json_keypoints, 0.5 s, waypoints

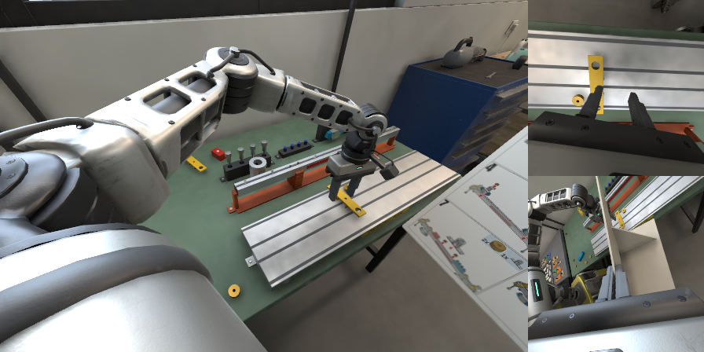R 508 -234 384, -8 70 -71, 77 -41 -49, 3. L 518 155 94, -5 -3 -100, -88 48 3, 46. Base. Head 43 43. Camera 101 56 507, 54 50 -68, 68 -73 0
{"right": {"points": [517.5, -317.4, 469.7, 499.7, -229.2, 389.6, 517.1, -238.6, 378.5]}, "left": {"points": [524.7, 159.3, 213.5, 489.5, 171.1, 94.7, 547.3, 139.3, 92.7]}, "base": [0.0, 0.0, 0.000], "head": [0.749, 0.749]}

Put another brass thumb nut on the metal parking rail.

{"right": {"points": [517.2, -317.4, 470.4, 500.1, -229.5, 389.9, 515.5, -237.8, 380.0]}, "left": {"points": [345.3, 195.8, 212.6, 304.5, 216.1, 96.8, 335.3, 157.8, 94.6]}, "base": [0.0, 0.1, 0.000]}
